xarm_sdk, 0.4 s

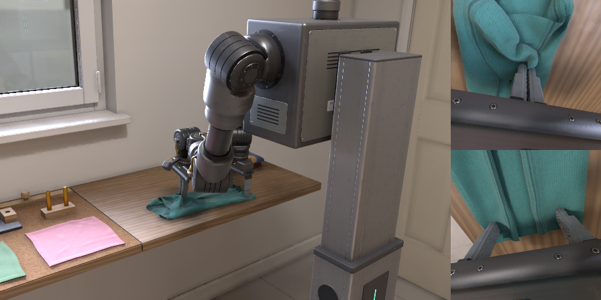R 514 -162 17, 0 0 -100, 100 -6 0, 92. L 557 54 41, 16 -1 -99, 98 -9 16, 2. Base. Camera -706 937 697, 73 -61 -31, -64 -77 3
right.set_servo_cartesian([514.3, -162.3, 16.9, 179.9, 0.0, 86.5])
right.set_gripper_position(712)
left.set_servo_cartesian([557.0, 54.4, 41.4, 171.0, 0.0, 84.8])
left.set_gripper_position(14)
base.move(0.0, 0.0, 0.0)

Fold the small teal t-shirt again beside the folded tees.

right.set_servo_cartesian([513.9, -162.4, 15.8, 180.1, 0.1, 86.5])
right.set_gripper_position(713)
left.set_servo_cartesian([555.7, 53.3, 31.6, 170.1, 0.1, 84.3])
left.set_gripper_position(23)
base.move(-0.2, 0.0, 0.0)
